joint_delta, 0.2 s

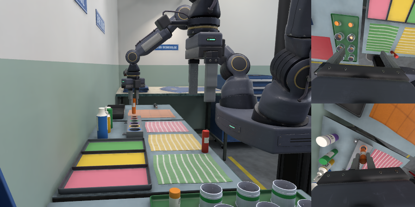R joints 5 40 -11 84 -16 53 56, 525 -322 108, 0 1 -100, -86 -51 0, 19. L joints -6 8 -19 106 -19 63 -6, 387 339 233, 0 0 -100, 0 -100 0, 110. Torso joints 530. Base. Camera 539 829 291, -11 -98 -16, -99 11 0

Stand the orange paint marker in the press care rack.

R504510499500500487500496 B500500500
